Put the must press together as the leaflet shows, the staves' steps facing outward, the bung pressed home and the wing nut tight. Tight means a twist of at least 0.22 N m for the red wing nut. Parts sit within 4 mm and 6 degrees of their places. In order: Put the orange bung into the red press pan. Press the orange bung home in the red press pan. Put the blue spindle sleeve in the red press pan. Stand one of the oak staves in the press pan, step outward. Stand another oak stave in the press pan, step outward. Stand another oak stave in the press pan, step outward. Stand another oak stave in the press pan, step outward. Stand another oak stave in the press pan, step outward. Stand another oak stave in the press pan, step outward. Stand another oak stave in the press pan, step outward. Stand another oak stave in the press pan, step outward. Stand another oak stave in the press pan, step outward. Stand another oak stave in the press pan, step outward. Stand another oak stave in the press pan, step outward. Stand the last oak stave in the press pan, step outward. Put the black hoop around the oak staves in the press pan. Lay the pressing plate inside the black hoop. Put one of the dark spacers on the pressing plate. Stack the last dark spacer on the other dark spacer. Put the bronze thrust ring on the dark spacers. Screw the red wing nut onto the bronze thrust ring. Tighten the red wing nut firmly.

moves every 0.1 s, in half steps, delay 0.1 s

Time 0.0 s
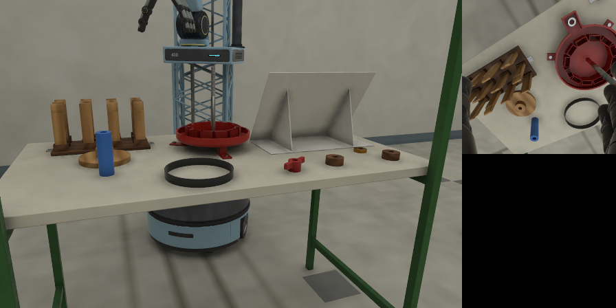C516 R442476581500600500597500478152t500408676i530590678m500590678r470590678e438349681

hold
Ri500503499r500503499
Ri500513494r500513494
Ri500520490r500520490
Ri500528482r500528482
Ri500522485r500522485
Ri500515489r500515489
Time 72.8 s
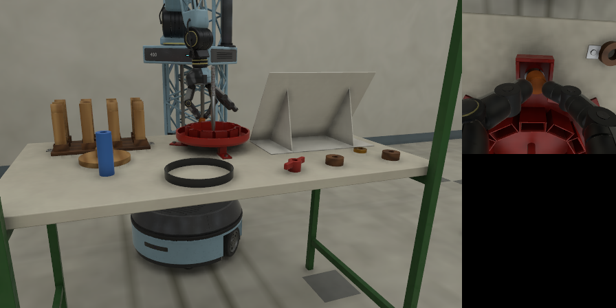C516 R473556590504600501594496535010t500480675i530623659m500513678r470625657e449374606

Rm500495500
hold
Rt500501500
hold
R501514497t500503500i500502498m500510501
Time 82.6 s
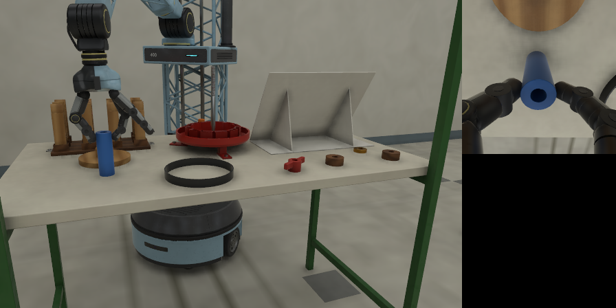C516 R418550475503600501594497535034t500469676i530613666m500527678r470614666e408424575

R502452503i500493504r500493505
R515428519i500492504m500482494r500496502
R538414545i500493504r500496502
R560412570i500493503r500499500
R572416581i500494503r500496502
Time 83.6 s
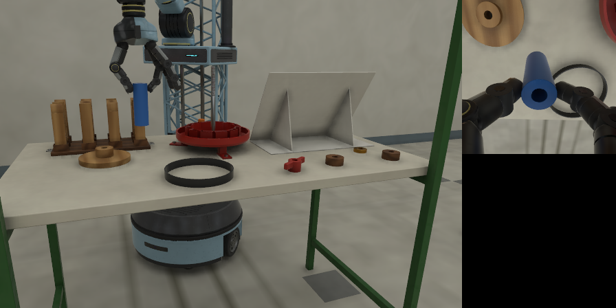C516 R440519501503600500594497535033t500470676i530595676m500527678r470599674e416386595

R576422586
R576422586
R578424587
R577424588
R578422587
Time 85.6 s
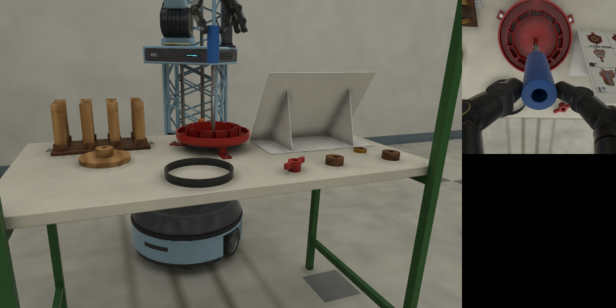C516 R486479553503600501594497535033t500470676i530595677m500527678r470595676e435352640

R500530500e507506486
R500540500
R501558502
R498576501497500499500
R497592502485500496500
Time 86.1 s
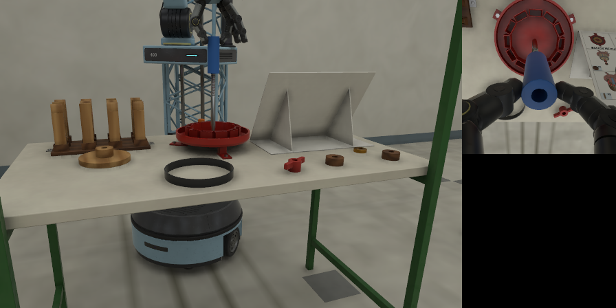C516 R486488553504600501594496535033t500470676i530595677m500527678r470595676e436354635

R497600507472500490500
R497586509467500486500
R498568508468500488500
R498558504470500489500
R500554507472498490500
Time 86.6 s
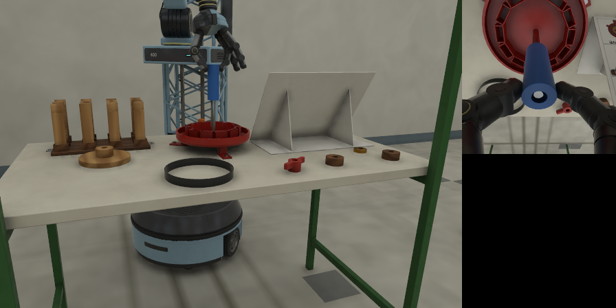C516 R485510553511598482594496535033t500470676i530595677m500527678r470595676e438356631

R497546507474498491500
R499538506480500492500
R501534504484500494500
R499534503484500494500
R501532504482500495500
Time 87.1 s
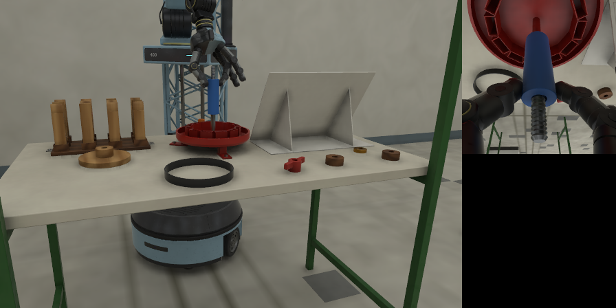C516 R485522554518592465593496536031t500471676i530595677m500526678r470595676e448358629

R498532504482500495500e564518491
R498540504485500496500e556528476
R499560503488500496500e556544455
R501570502491500497500e557552445
R498560501e542548452
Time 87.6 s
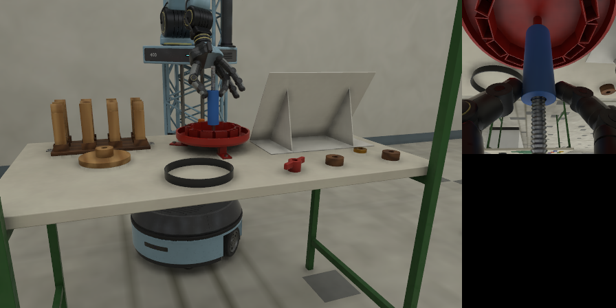C516 R485532554522586454593496537033t500470676i530595677m500526678r470595676e463364624

R498536501e523530470
R498514501e510514486
Re504504495
hold
hold
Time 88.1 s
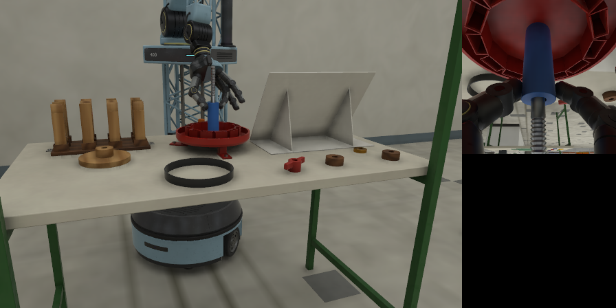C516 R485541554523585452593496537033t500470676i530595677m500527678r470595676e468370616

Rt500509497m500486496
Rt500504499m500495499
R500498500t500499500m500501500
hold
R500496500t500499500
Rt500499500m500500499
R500494500t500497500m500502500
R498490501t500493500i500509496m500506500r500508496
R495468511t500492499i500517491m500509500r500519490
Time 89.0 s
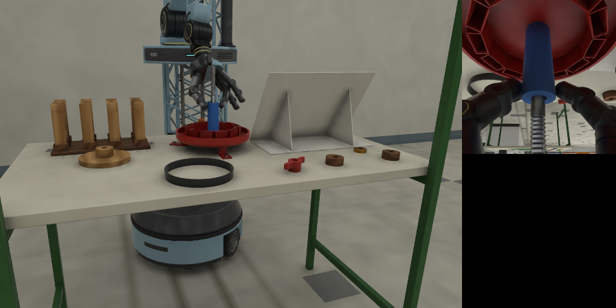C516 R485540554523585452593496537038t500467676i530595677m500529678r470595676e468370617

R492442520i500523486m500507500r500520488
R489416530500502500500t500497500i500519487r500518488e474436590
R484402533501504502500t500501500i500515488m500500501r500514489e477430612
R474404540504510502500t500504500m500496500e478432624
R454410543507522503500t500508500m500492500e465438623
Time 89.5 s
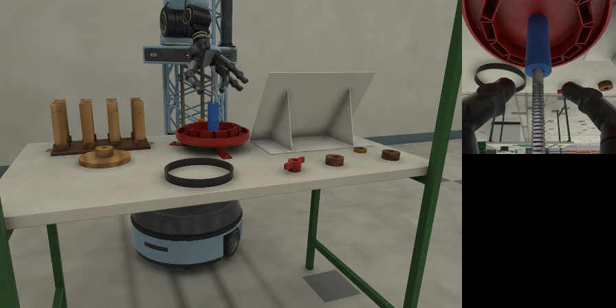C516 R483525560522585452593496536054t500460676i530620661m500537678r470619661e463358633

R433428548512534504500t500510500m500489500e454448611
R413450547518550502500t500512500m500488500e456462585
R402476540523560501500t500501500m500498500
R399496525526566499500t500505499i500498502m500493498r500498502
R404508508525566498500t500502500i500501500m500498500r500501500
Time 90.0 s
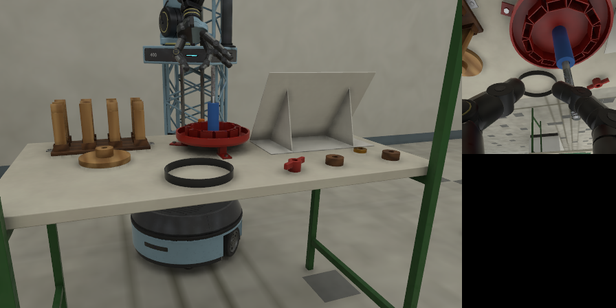C516 R466509571506590457600495504030t500472676i530625657m500525678r470624657e453347657

R407514488525568495500t500505500m500496500e487510460
R414520474524566493500e493518440
R421526459522564490500t500501500i500499500m500497500e490526425
R424532448518562488500t500506498i500497502m500490497r500498502
R427536436517562486500t500500501i500501499m500499500r500501499
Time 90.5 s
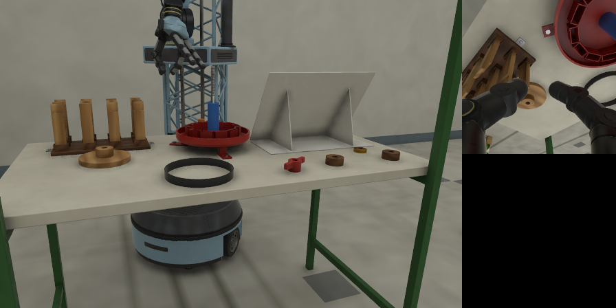C516 R443513568493597477586494449023t500475676i530624658m500521678r470624658e448349647

R431540424515564483500t500504499i500502498m500495498r500499500
R433546412512564482500t500500501i500505496m500505502r500502498
R442548414509558482500i500505496r500503497
R457546433505542487500
R475540459502526492500
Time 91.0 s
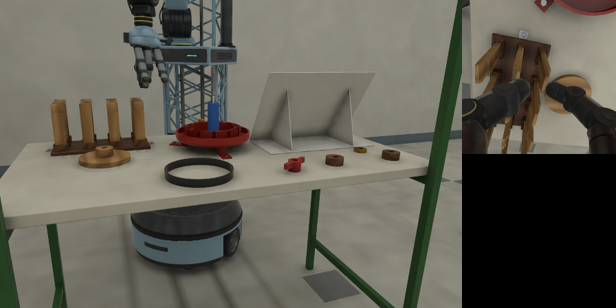C516 R426524549499600493545494411019t500477676i530622660m500519678r470621660e441362621

R490522482499512496500
hold
R500498500
hold
hold
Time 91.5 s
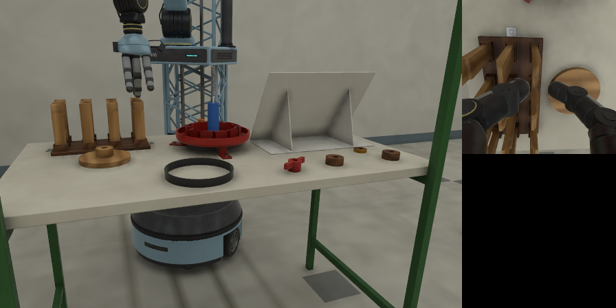C516 R423529544503600494534493406021t500477676i530625657m500521678r470622659e437367614

R501516502
R501538504500498500500m500499500r500503498
R499554503t500504500m500495500
R499552503500498500500t500505500m500494500
R501534502t500505500m500494500
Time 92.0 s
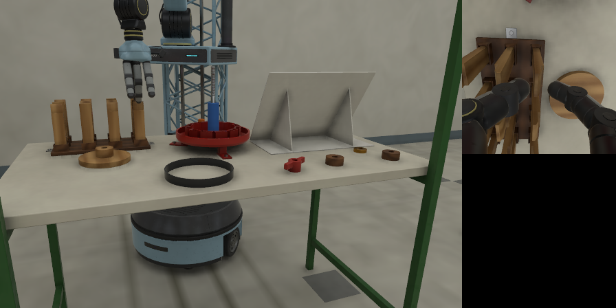C516 R423535544503600494535494406019t500477676i530625657m500520678r470623658e436370610

R501516502t500505500m500494500
Rt500505500m500494500
Rt500505500m500494500
Rt500501500m500497499
Rt500505498i500497502m500491496r500497503
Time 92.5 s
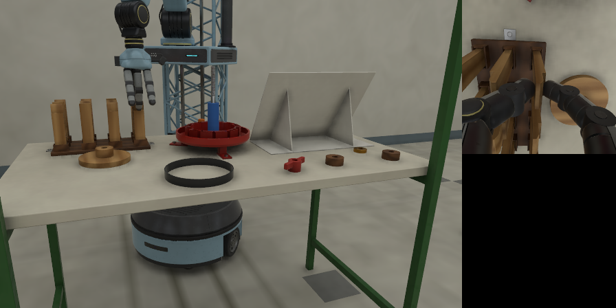C516 R423540544503600494535493407005t500484676i530625657m500513679r470625657e435373607

R500500500t500509495i500493506m500484492r500493506
Rt500511495i500493506m500482491r500493506
R500478500i500492506r500492506e511488512
R500446500t500512496i500492506m500482492r500492506
R512412499498512501500i500492506r500492506
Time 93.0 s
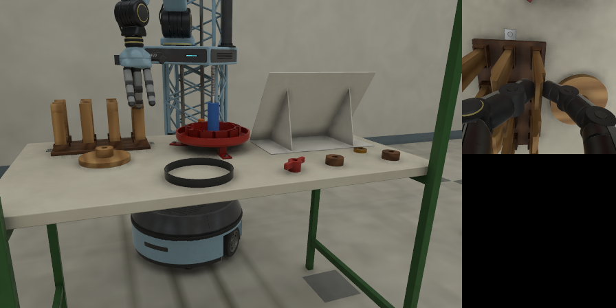C516 R423537544503600494535493407003t500484676i530616664m500511678r470616664e436372608

R528396503500530500500i500492505r500492505
R547410502500548500500t500511495i500492505r500492505
R559444501501560502500i500492505r500492505
R564476502501566502500i500492505r500492505
R569492502501572502500i500492504r500492504
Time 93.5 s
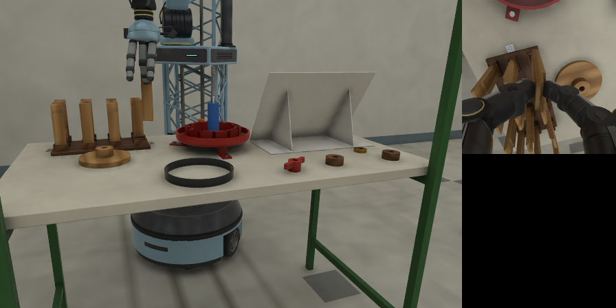C516 R433518545500600492501492400003t500485676i530604672m500511678r470604672e448362622

R570498503500574500500
R572500502500574500500e590516511
R572502502501574502500i500497501r500496501
R572502502501574502500
R570502503500574500500
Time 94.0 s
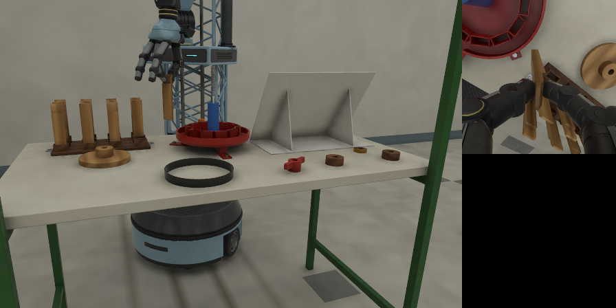C516 R451518545496600494440493420003t500485676i530596676m500511678r470596676e469364626

R569502502500574500500
R562508502500566500500
R547520502500548500500
R526526502500530500500
R510516500
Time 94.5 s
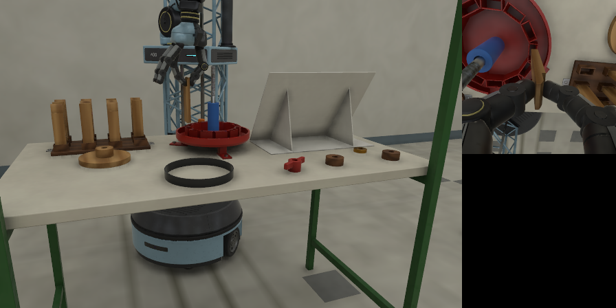C516 R465520546494600497408493462003t500485675i530595676m500511678r470594676e487370628

hold
hold
hold
R501498497498500501500
R502498496499500503500
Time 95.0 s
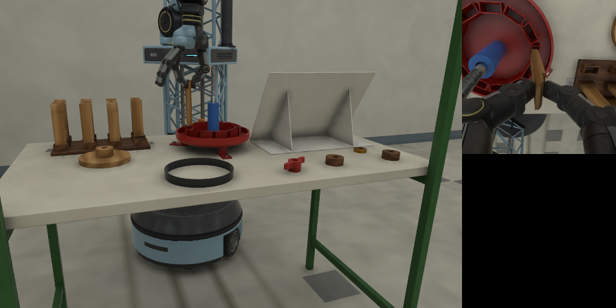C516 R466522546494600498407493465003t500485675i530595676m500511678r470594676e489372628

R502502496499500503500
R501510497
R499516498
R498518501
R498526501
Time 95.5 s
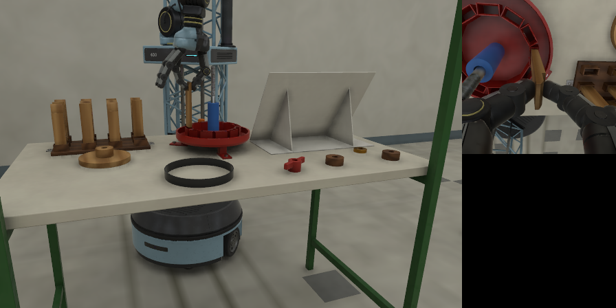C516 R466524545492600497407492465003t500485675i530595676m500511678r470594676e490373627

R500532500
R500536500
R500532500e509518484
R498524501
R498514501
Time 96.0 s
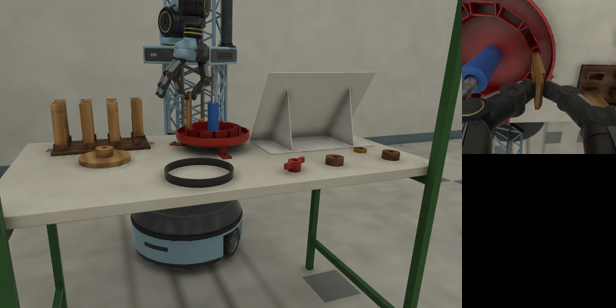C516 R466532545492600497407492465003t500485675i530595676m500511678r470594676e492377623

R500506500
hold
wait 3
Rt500506498m500490496
R498498501t500501500m500499500
R498496501t500499500m500501500
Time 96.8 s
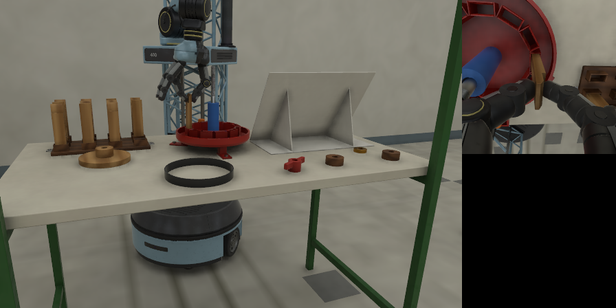C516 R466533545492600497407492465004t500485676i530595676m500512678r470594676e492379622

hold
R500496500t500499499m500500499
R500496500t500499499i500502499m500501499r500502499
R500494500t500495500i500505497m500505500r500506498
R498490501t500491500i500516491m500509499r500517491
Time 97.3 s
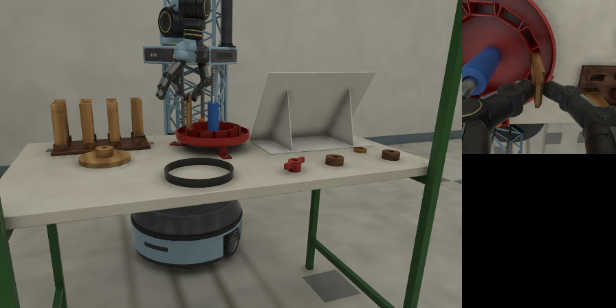C516 R466532545492600497407492465008t500483675i530596676m500514678r470595676e492378622

R497468507500496500500t500493501i500520488m500507500r500520489
R492450520500488500500t500497500i500519488m500504500r500519488
R479458555500466500500i500514490m500501500r500514490
R463482588500446500500i500509493r500509492
R449498600502434499500i500506495r500506495
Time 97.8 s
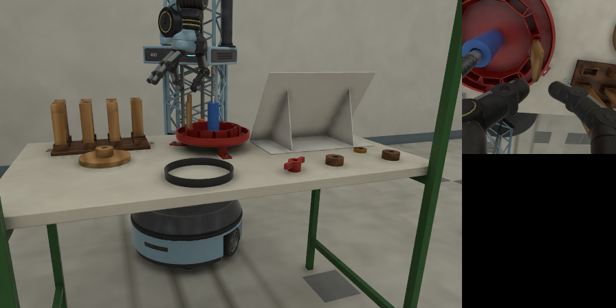C516 R464525552492600496413491451021t500477676i530620661m500521678r470620661e488371628

R441500591502432499500
R437502572502432499500
R436502556502436499500
R435502539502442499500e426478502
R435502529502448499500e438486498
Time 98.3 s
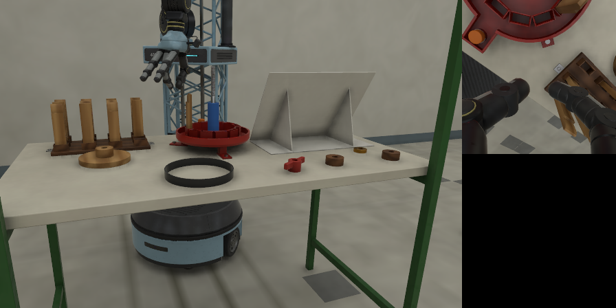C516 R449525571497600492455492411021t500477676i530624657m500521678r470625657e465358635

R439502520503450501500
R432502510503450501500e443494491
R427502503502450499500e449498486
R425502496502450499500e456502482
R421502486500448500500e461506478
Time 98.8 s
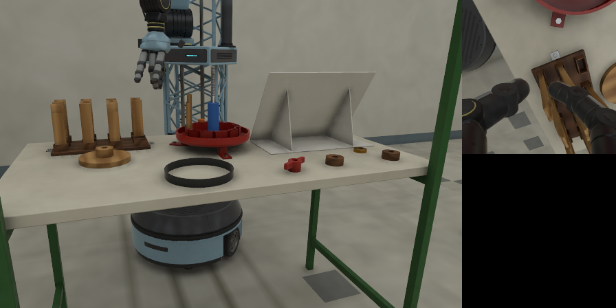C516 R432525574500600493497493400021t500477676i530624657m500521678r470624657e450356633

R419502480500448500500e465512473
R428510479500456500500e464514469
R444518482500468500500
R468518488500482500500
hold
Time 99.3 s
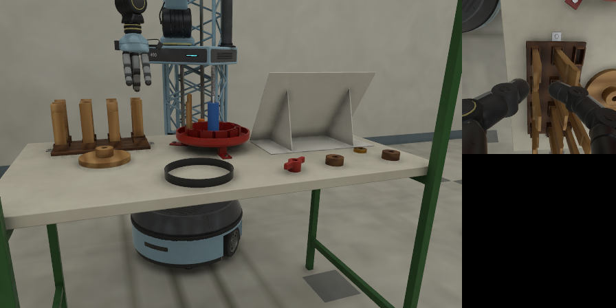C516 R415528570503600494534493406021t500477676i530624657m500521678r470624657e440359626

hold
R501498502
hold
hold
R500524500
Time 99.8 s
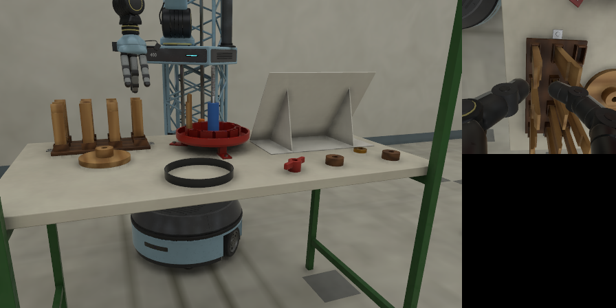C516 R414528569503600493535493407021t500477676i530624657m500521678r470624657e438359625

R500550500t500501500m500499500
R500560500t500504500m500496500
R500548500
R501526502t500504500m500496500
Rt500504500m500496500
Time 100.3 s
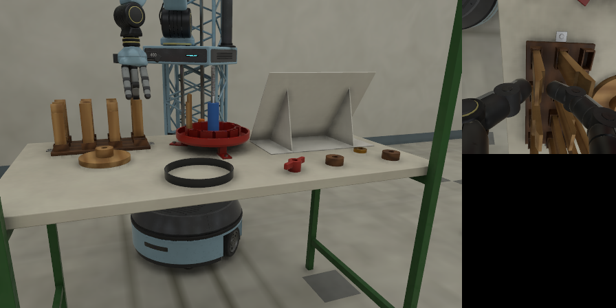C516 R414539569503600494535493407015t500480676i530624657m500518678r470624657e434365617

Rt500504500m500496500
Rt500504500m500496500
Rt500504500m500496500
Rt500504500m500495500
Rt500502499m500496498
Rt500505497i500495504m500490495r500497502
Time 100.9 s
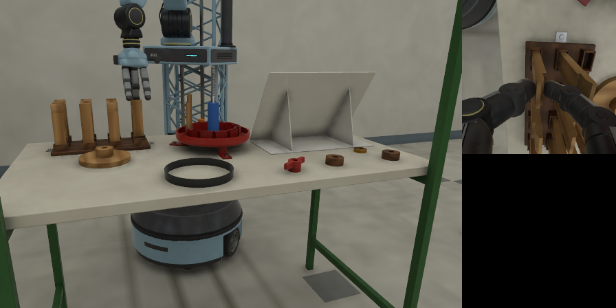C516 R414539569503600493535493407006t500484676i530624657m500514679r470624657e433365616

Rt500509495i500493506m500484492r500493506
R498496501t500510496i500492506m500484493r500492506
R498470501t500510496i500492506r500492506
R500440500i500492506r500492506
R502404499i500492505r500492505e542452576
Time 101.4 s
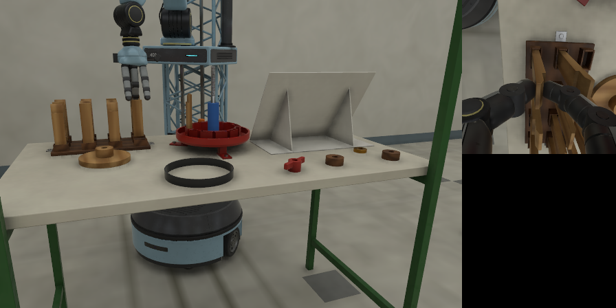C516 R414536569503600493535493406003t500485675i530615664m500512677r470615665e434364617

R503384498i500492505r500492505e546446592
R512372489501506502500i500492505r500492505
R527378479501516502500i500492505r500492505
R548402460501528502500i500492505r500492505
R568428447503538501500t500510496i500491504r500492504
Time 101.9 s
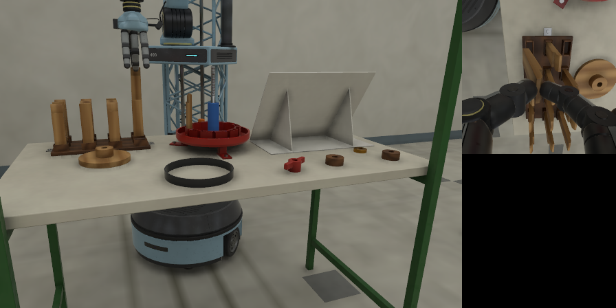C516 R418507567502600492528492404001t500486675i530603672m500510677r470603672e443352640

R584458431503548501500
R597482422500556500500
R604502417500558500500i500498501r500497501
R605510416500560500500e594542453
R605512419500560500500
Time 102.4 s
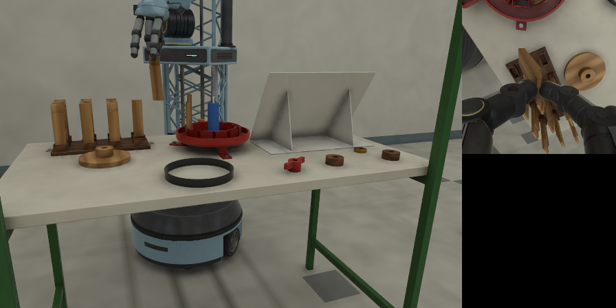C516 R440500549499600493484493402001t500486675i530595676m500510677r470595676e458354639

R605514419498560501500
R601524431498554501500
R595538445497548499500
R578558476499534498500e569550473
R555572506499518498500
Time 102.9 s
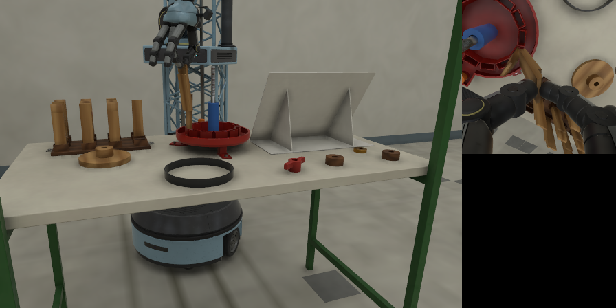C516 R465507532495600495440493420001t500486675i530594676m500510677r470594676e481368628

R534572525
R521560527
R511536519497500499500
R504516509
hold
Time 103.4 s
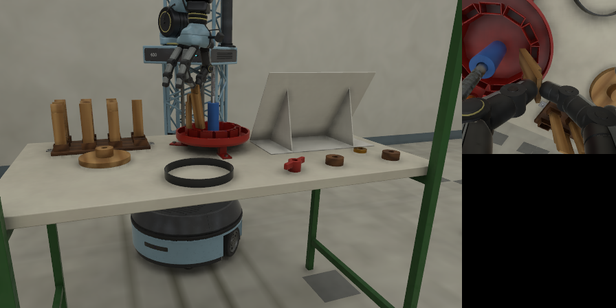C516 R473521537495600494437493423001t500486675i530594676m500510677r470594676e489375624

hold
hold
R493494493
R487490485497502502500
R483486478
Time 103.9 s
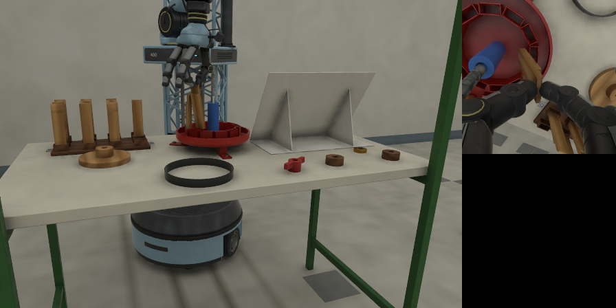C516 R472520536495600494437492423001t500486675i530594676m500510677r470594676e489375624

R487488480495500503500
R490496485
R497506495
R500514500
R502520503
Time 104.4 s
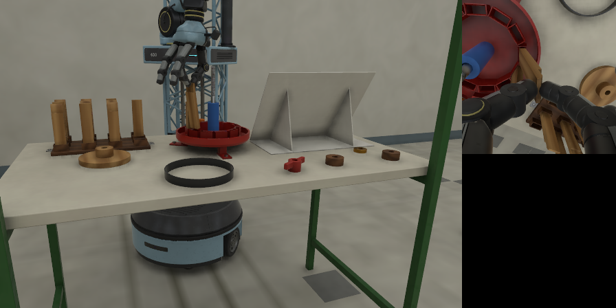C516 R470520532494599492437489423001t500486675i530594676m500510677r470594676e489375623

R506526508
R511532517
R515534521
R516534520
R511526512
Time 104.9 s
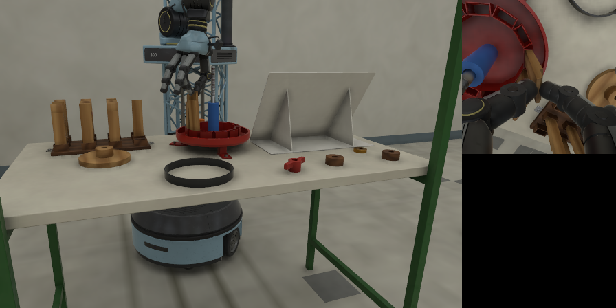C516 R472527535493599491437489423001t500486675i530594676m500510676r470594676e491377622

R503516505
R500506500
hold
R500504500
hold
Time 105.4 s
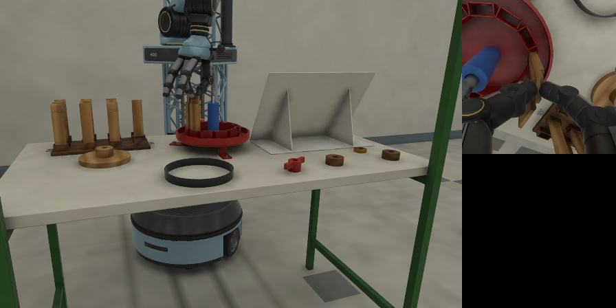C516 R473530536493599491436489424001t500486675i530594676m500510676r470594676e492378621

hold
Rt500505498m500494498
R500502500t500499500m500499500
R500500500m500501500
Rt500499500
R500498500t500499500m500501500
Rt500499500m500501500
R500496500t500495500i500502499m500505500r500502499
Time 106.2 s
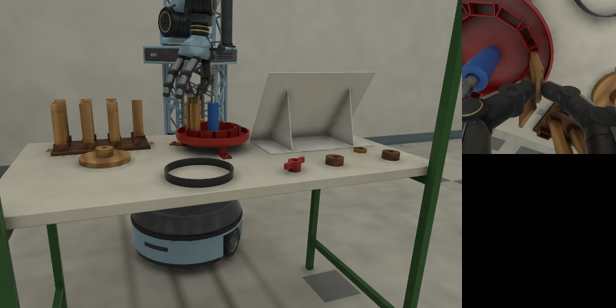C516 R473529536493599491437489423005t500484675i530594676m500512677r470594676e491378621

R499490498t500493500i500515492m500508500r500515492e503498505
R493468500500498500500i500517491m500507501r500517491e496486515
R481452501500492500500i500517490r500517490e483474521
R445460501502476499500i500515490m500502501r500515489e450466505
R409484501502462499500i500513490r500513490e420470482
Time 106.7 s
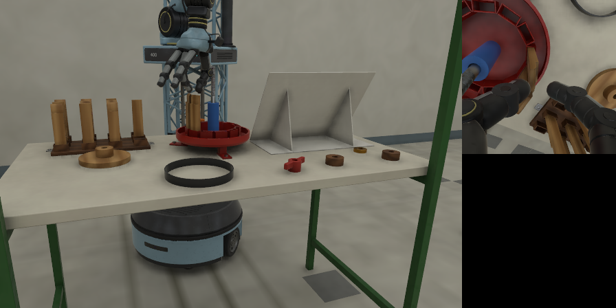C516 R471523537494599491440489421019t500477675i530612667m500520677r470612667e490375624

R387502502502454499500t500500501i500510492r500510492e404474469
R389506503502452499500i500506495e401480468
R391506504502452499500m500501500r500503498e404486469
R393506500502452499500
R392506501502454499500
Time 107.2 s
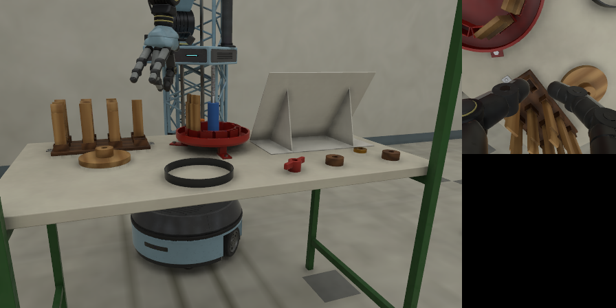C516 R444523537498600491476490403020t500477676i530624657m500520678r470625657e468369618

R392506501502454499500
R390506502503454501500
R390506502503452501500
R390508502502452499500
R405512502502458499500e424510484
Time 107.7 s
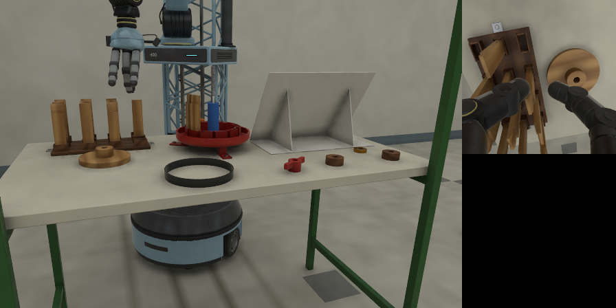C516 R417525537501600493517493402021t500477676i530624657m500521678r470625657e445368612

R429518502500470500500
R464518500500484500500
R486512500
hold
hold
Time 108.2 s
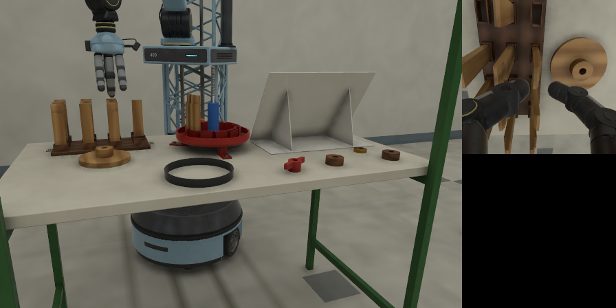C516 R404528537503600494535493407021t500477676i530624657m500521678r470625657e432371609

hold
R498524501
R498550501t500503499m500499500
R498560501t500506499m500496500
R500548500t500506500
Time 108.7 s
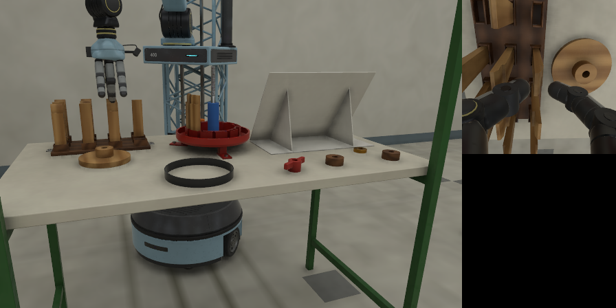C516 R404535537503600494535493407019t500478676i530624657m500521678r470625657e431373606

R501526502m500496500
Rt500504500m500496500
Rt500505500m500496500
Rt500505500m500496500
Rt500505500m500495500
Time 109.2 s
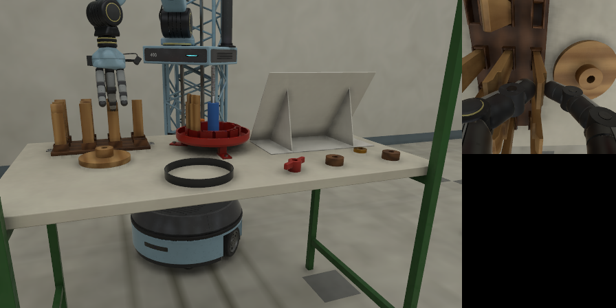C516 R404540537503600494535493407007t500485676i530624657m500515678r470625657e429377603

Rt500503499i500499501m500494498r500499501
Rt500506496i500493506m500487494r500496504
R500496500t500510494m500482491r500491507
R500472500i500492506r500491507
R502440499t500512495i500492506m500483493r500492506
R515406497500502500500t500511496i500492506r500492506
